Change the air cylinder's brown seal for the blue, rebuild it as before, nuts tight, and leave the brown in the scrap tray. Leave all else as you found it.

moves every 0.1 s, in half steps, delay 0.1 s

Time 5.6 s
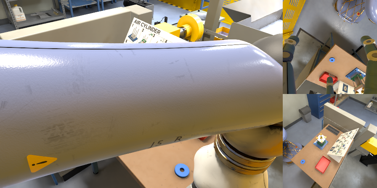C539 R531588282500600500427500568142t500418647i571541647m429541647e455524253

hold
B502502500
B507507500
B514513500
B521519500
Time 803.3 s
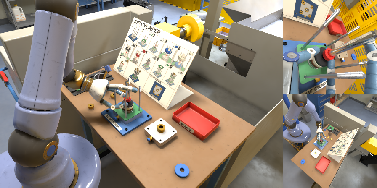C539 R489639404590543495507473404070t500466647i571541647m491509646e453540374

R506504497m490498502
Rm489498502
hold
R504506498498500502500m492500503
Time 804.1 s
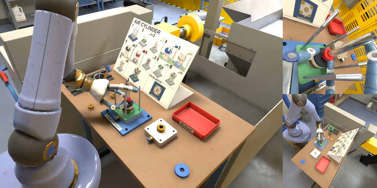C539 R489639403590544495507473404070t500466647i571541647m490508645e453540373

Rm492499503
hold
hold
Rm492498502
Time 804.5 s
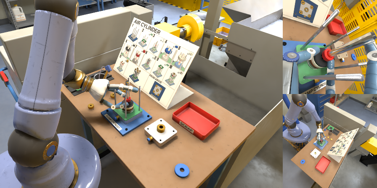C539 R489639403590544495507473404070t500466647i571541647m490508646e453540373

Rm491499502
hold
hold
hold
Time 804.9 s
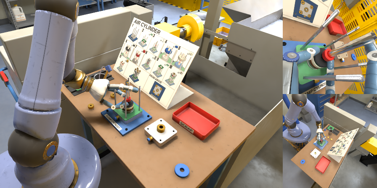C539 R490639403590544495507473404070t500466647i571541647m490508645e453540373

Rm491500503
Rm494500503
Rm493500503
hold
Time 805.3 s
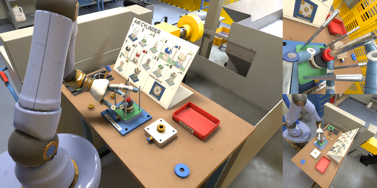C539 R489639403590544495507473404070t500466647i571541647m490508645e453540373

Rm492499503
hold
Rm492498503
Rm490498503
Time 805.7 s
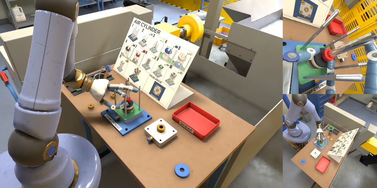C539 R489639403590544495507473404070t500466647i571541647m490508646e453540373

hold
Rm493499502
Rm491500502
hold
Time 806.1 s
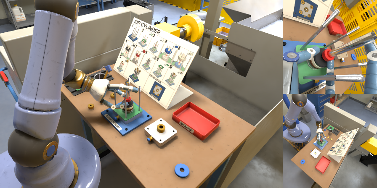C539 R490639403590544494507473404070t500466647i571541647m490507646e453540373

Rm490500503
hold
hold
Rm494500503
